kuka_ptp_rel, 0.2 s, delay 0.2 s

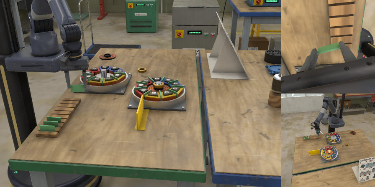R joints 51 46 84 -1 49 27, 359 -376 106, 0 -2 -100, -98 -22 0, 57. Torso joints 590. Base. Camera 813 -1547 641, -14 89 -43, 99 14 -3

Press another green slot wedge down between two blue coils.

PTP_REL {A1 -6.68, A2 -2.77, A3 3.94, A4 0.13, A5 -1.10, A6 2.25}
GRIP(49.0)
